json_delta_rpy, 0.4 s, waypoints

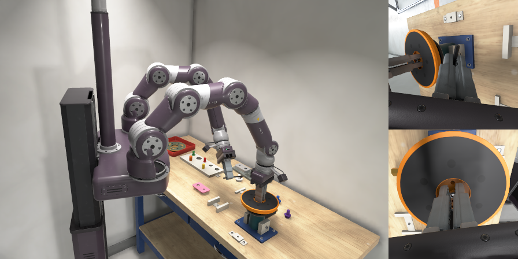R 506 -142 149, 0 -1 -100, -86 -51 0, 9. L 432 1 174, 0 -71 -71, 0 71 -71, 5. Base. Camera -33 -990 787, 27 90 -35, 96 -27 4

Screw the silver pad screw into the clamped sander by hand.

{"right": {"position": {"x": 0.1, "y": 0.0, "z": 0.2}, "rotation": {"roll": 0.0, "pitch": -0.3, "yaw": -55.7}, "grip": 0.00}, "left": {"position": {"x": -0.1, "y": 0.0, "z": 0.1}, "grip": 0.00}, "base": {"forward": 0.1, "left": 0.2, "turn_left": 0.0}}
